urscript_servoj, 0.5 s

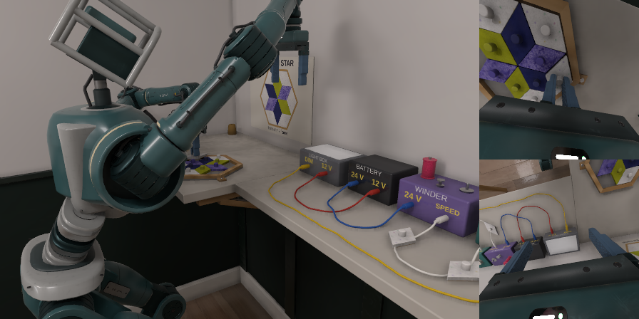R joints 134 12 -103 49 -54 115 -139, 488 -110 298, 0 0 -100, 0 100 0, 110. L joints 108 63 -91 127 -74 97 -114, 343 236 40, 0 0 -100, -3 100 0, 12. Torso joints 245. Base. Camera -94 -894 373, 46 84 -29, 87 -49 -3
servoj([2.3338, 0.2019, -1.7962, 0.8601, -0.9461, 2.0056, -2.4288]) # right
rq_move(0) # right
servoj([1.8829, 1.1022, -1.5924, 2.2221, -1.2997, 1.6906, -1.9812]) # left
rq_move(226) # left
set_torso([0.245])
set_base([0.000, 0.000, 0.0000])

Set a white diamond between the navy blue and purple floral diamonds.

servoj([1.8668, 1.1085, -1.5994, 2.2309, -1.3193, 1.6781, -1.9810]) # left
rq_move(235) # left
set_base([0.000, 0.000, -0.0001])
